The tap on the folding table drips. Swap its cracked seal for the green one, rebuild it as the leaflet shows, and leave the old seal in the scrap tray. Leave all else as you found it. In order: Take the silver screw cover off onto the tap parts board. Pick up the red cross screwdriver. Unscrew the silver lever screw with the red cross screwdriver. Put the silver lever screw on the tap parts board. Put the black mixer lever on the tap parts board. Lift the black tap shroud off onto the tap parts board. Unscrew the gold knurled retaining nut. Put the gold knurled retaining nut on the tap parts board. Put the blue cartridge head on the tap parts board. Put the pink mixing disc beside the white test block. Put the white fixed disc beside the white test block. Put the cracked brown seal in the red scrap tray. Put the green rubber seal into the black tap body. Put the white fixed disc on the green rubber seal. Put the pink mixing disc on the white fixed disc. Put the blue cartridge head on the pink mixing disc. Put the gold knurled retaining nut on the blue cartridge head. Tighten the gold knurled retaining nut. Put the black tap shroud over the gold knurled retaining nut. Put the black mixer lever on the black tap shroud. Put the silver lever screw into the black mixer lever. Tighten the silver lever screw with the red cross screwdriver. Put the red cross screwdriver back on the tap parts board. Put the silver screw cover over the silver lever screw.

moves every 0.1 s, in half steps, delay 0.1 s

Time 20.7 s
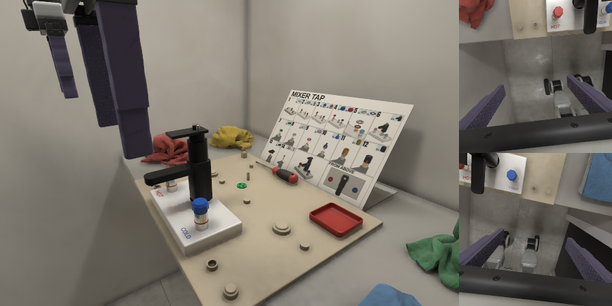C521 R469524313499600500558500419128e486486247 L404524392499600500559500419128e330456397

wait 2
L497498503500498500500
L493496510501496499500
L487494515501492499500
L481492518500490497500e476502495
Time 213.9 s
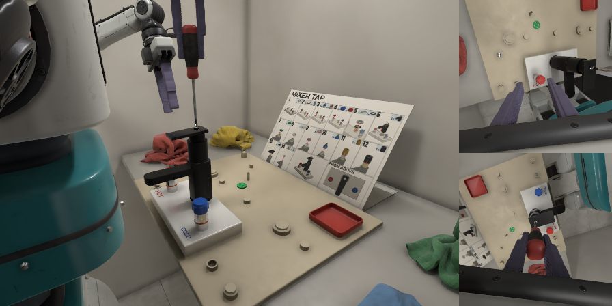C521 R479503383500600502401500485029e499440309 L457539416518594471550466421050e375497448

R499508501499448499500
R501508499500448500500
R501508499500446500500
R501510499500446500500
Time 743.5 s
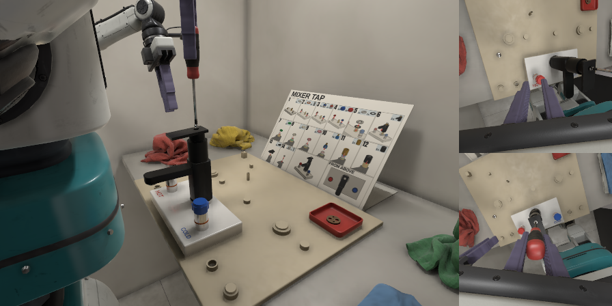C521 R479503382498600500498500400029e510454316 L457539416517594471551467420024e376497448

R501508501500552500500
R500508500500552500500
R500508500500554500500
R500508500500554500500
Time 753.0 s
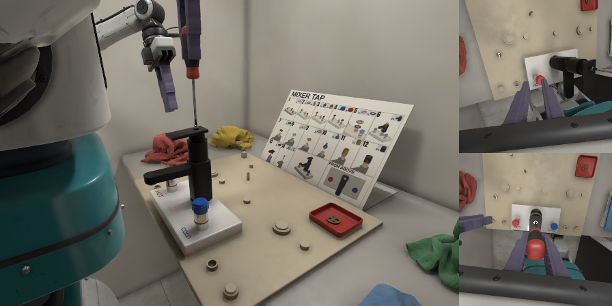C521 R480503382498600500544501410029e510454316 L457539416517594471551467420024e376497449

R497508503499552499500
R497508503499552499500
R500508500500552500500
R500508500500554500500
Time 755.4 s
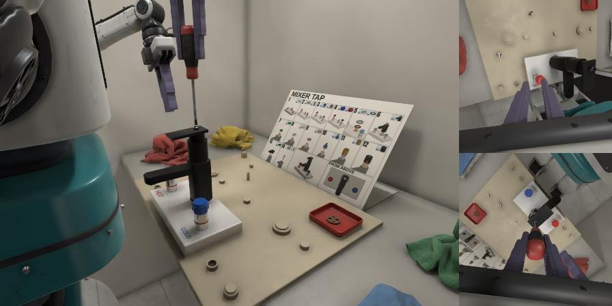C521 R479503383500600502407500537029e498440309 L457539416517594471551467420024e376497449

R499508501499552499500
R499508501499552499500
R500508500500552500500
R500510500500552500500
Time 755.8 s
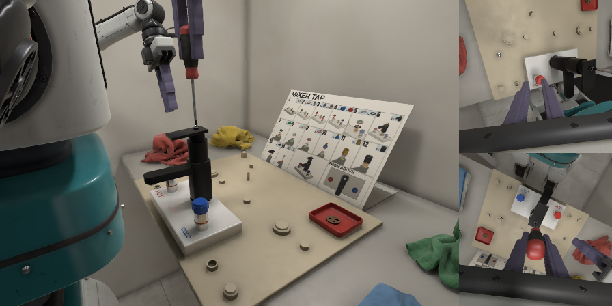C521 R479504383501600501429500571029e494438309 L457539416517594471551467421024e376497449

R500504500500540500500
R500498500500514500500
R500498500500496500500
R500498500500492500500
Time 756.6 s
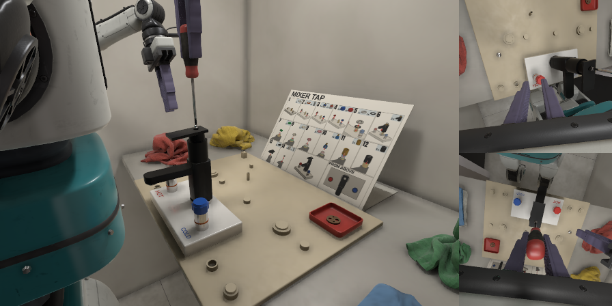C521 R479503383501600501442500582029e492436308 L457539416517594471551467421024e376497449

R500498500
R500498500
hold
hold
hold
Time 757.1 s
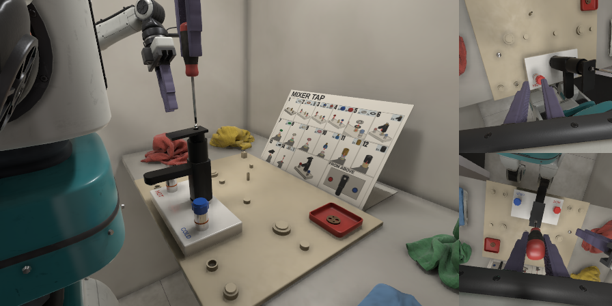C521 R479502383501600501442500582029e492436308 L457539416517594471551467421024e376497449

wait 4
R500500500500480500500
R500500500500446500500
R500500500500424500500
R500500500500418500500
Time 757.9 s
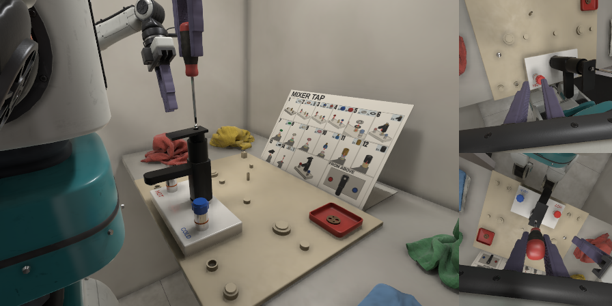C521 R479502383501600501422500563029e494438308 L457539416517594471551467421024e376497449

R499500501500418500500
R501500501499418501500e521518508
R501500501499418501500
R497500500500416500500
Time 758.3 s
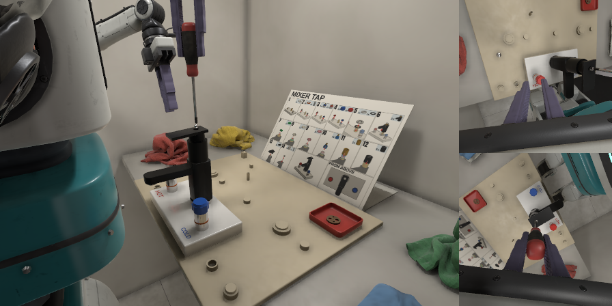C521 R479502383500600501400500505029e500442310 L457539416517594471551467421024e376497449

R499498501500416500500
R499498499500418500500
R497500500500418500500
R500500500500416500500e514518509
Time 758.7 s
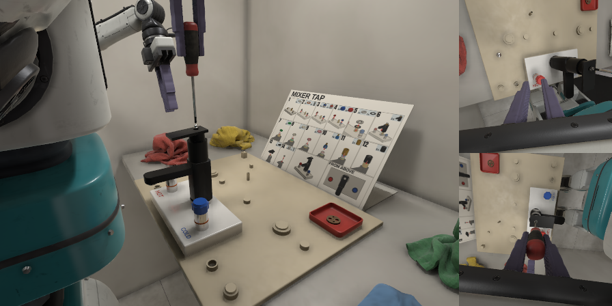C521 R479502383499600501417500444029e505446312 L457539416517594471551467421024e376497449

R501500501499416501500e514516509
R501500499500418500500e514518509
R499500499500418500500e514520509
R500500497500416500500e513520510
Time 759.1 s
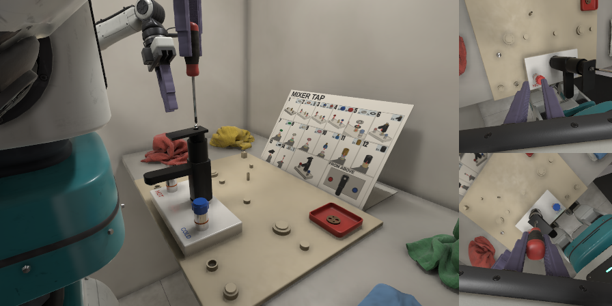C521 R479502382499600501467500406029e508450314 L457539416517594471551467420024e376497449

R499500499500416500500e510520510
R501500499500418500500e508520511
R501500499500418500500e504514510
R500500500500416500500e498500504
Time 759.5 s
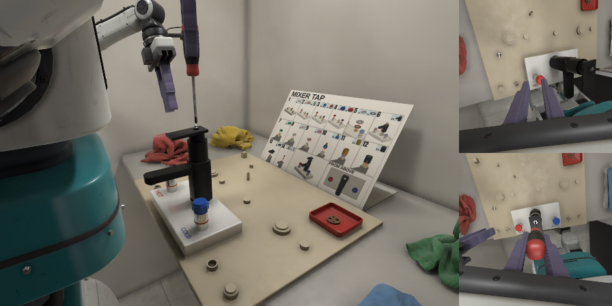C521 R480502382498600500530500405029e510455317 L457539416517594471551467421024e376497449

R500500500500436500500e497498503
R500498500500470500500e499500501
Re499500501
hold
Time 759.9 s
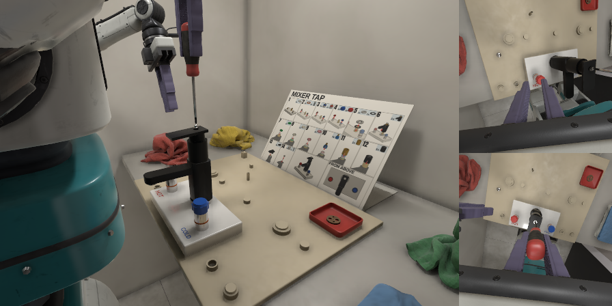C521 R480502382498600499563500423029e510456317 L457539416517594471551467420024e376497449

R500500500
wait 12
R499500501
R499504501
hold
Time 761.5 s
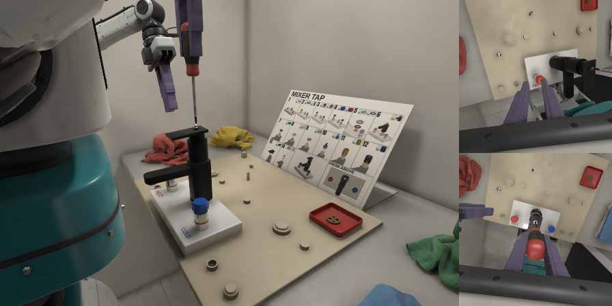C521 R480502382498600499563500422029e510456317 L457539416517594471551467421024e376497449

R500504500
R500506500
R500506500
R500504500
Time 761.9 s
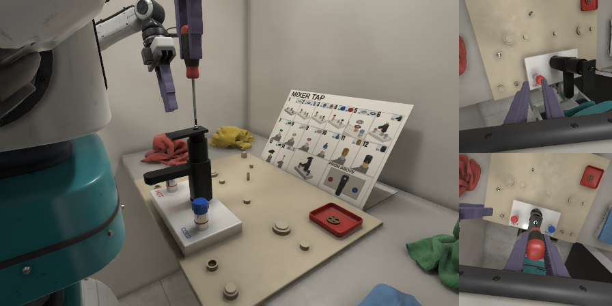C521 R480503382498600499563500422029e511456317 L457539416517594471551467420024e376497449

R500506500
hold
hold
hold
R500502500
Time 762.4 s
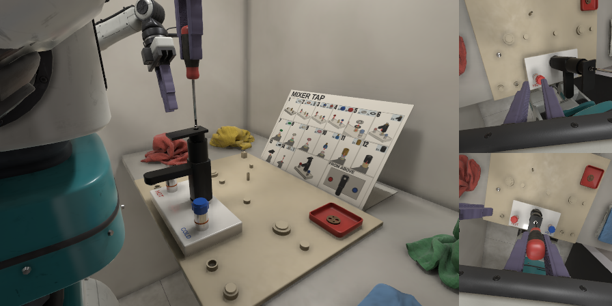C521 R480504382498600499563501422029e511456317 L457539416517594471551467421024e376497449

R500504500
R500506500
R500508500
hold
R500508500500510500500
R500508500500532500500
R500508500500548500500
R500508503497552500500
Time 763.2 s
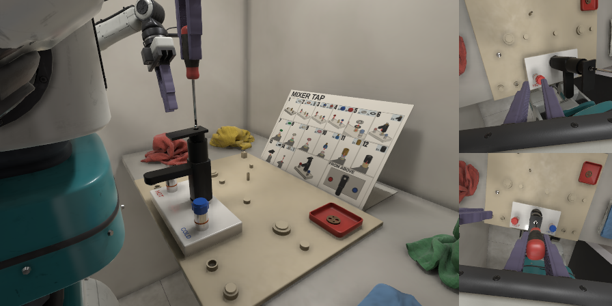C521 R480504382498600500554501416029e511455316 L457539416517594471551467420024e376497449

R500508503497552500500
R500508500500552500500
R500508500500552500500
R500508500500554500500
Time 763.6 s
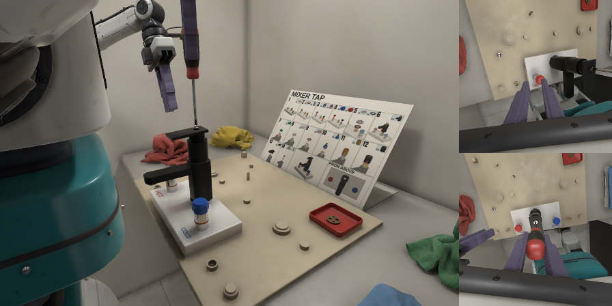C521 R479504382498600500517500401029e510453316 L457539416517594471551467421024e376497449

R500508500500554500500
R500508500500552500500
R500510500500552500500
R500508500500552500500
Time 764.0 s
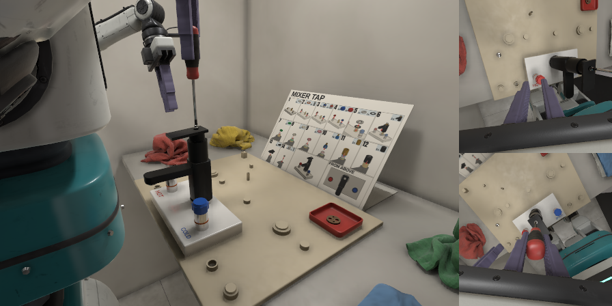C521 R479504382498600501477501403029e508451314 L457539416517594471551467420024e376497449

R499508501499552499500
R501508501499554501500
R500508500500554500500
R500508500500552500500
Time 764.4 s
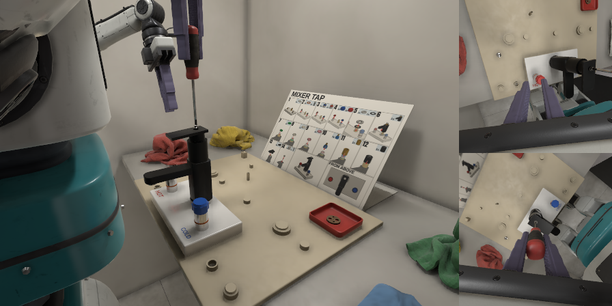C521 R479504382499600501441500419029e507449313 L457539416517594471551467421024e376497449

R500508500500552500500
R500508500500554500500
R500508500500554500500
R501510501499552501500
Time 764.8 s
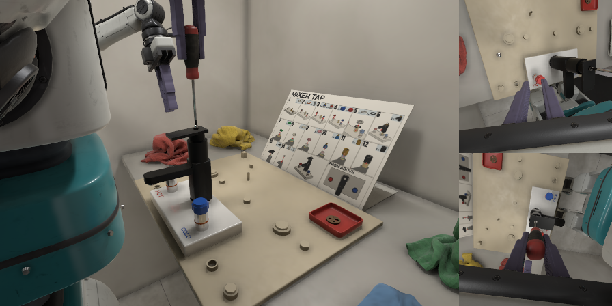C521 R479504382499600502414500449029e505446311 L457539416517594471551467420024e376497449

R500508503497552500500
R499508501499552499500
R500508500500552500500
R500510500500552500500
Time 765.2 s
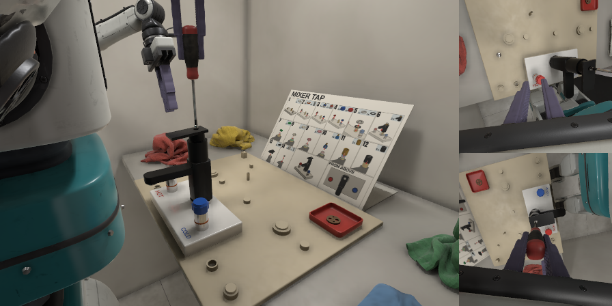C521 R479504383500600501401500486029e502444311 L457539416517594471551467421024e376497449

R500510500500554500500
R500508500500554500500
R500508500500552500500
R499510501499552499500
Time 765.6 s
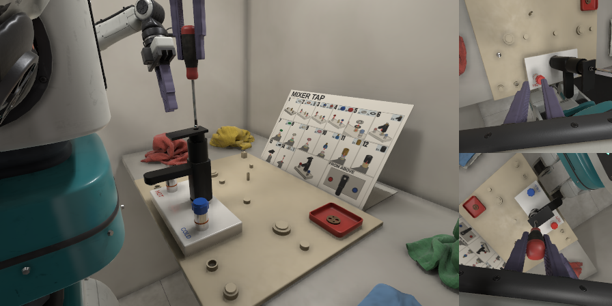C521 R479504383500600502404500527029e499441309 L457539416517594471551467420024e376497449

R499510501499552499500
R500508500500552500500
R500508500500554500500
R500510500500554500500
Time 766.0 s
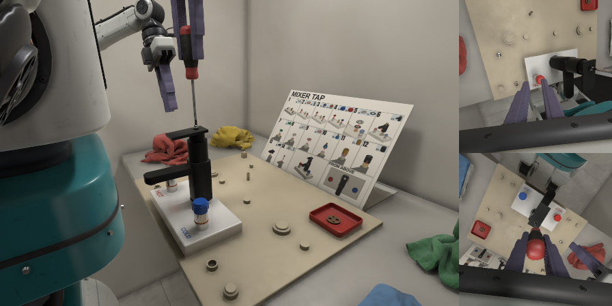C521 R479504383501600501421500562029e496439309 L457539416517594471551467420024e376497449

R499504499500538500500
R499498499
R503498500499496501500
R501498501499490501500
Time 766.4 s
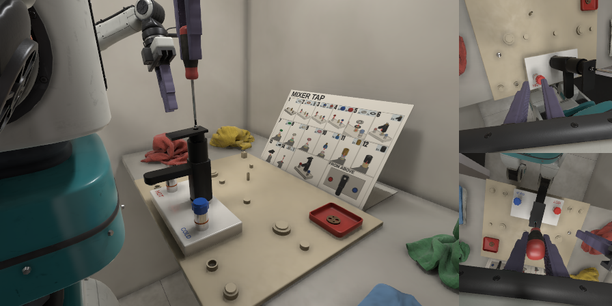C521 R479504383502600501441500580029e493437308 L457539416517594471551467421024e376497449

R501498501
R500496500
R499494499501498499500
R499494499
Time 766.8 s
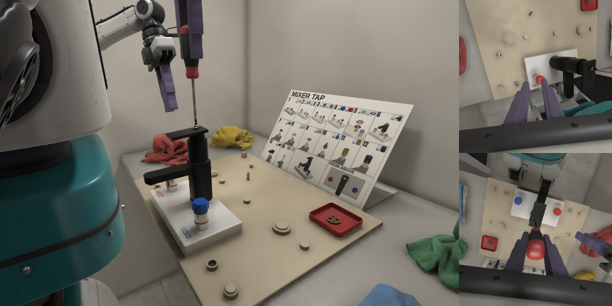C521 R480503383501600500437500578029e494438309 L457539416517594471551467421024e376497449

R499496499
hold
hold
hold
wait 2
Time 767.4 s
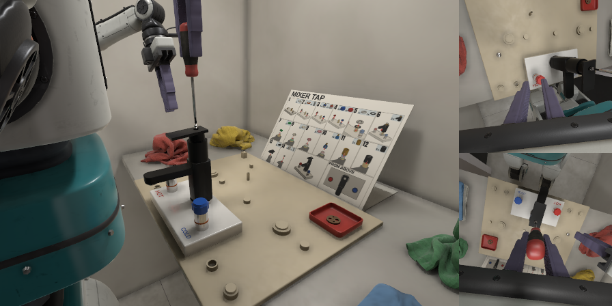C521 R479502383501600501437500577029e493437308 L457539416517594471551467420024e376497449

hold
R500500500500494500500
R500500500500464500500
R500500500500432500500
R501502501499420501500
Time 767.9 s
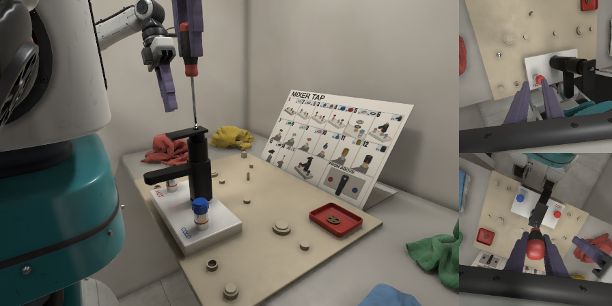C521 R479502383501600501423500564029e495438308 L457539416517594471551467421024e376497449

R500500500500418500500
R499500501500418500500
R499500499500418500500e518516507
R499500499500418500500e515516507
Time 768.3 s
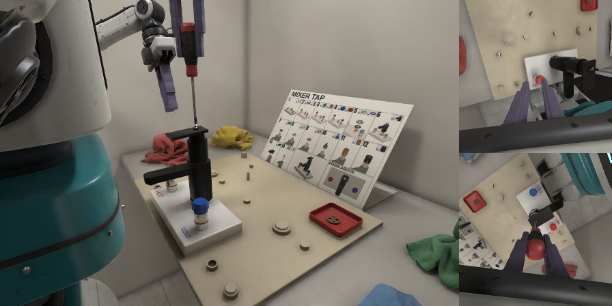C521 R479502383500600501400500505029e501443310 L457539416517594471551467420024e376497449

R500498500500416500500e520520509
R500498500500416500500e520520512
R500500500500418500500e517520512
R501500501499418501500e515520510
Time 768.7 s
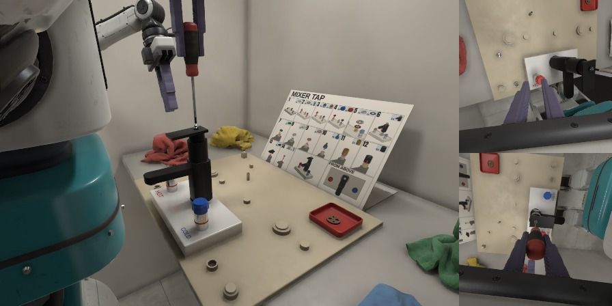C521 R479502382500600502417500445029e505447312 L457539416517594471551467421024e376497449

R499498501499416501500
R499500499500416500500
R500500500500418500500
R500500500500418500500
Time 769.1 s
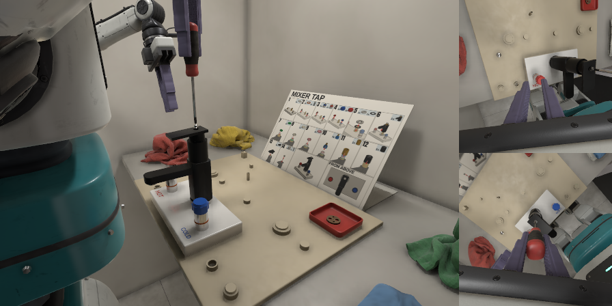C521 R479502382499600501467500406029e508451315 L457539416517594471551467420024e376497449

R500500500500416500500
R500500500500416500500e505516509
R501500499500416500500e497500500
R501500499500416500500e497498500
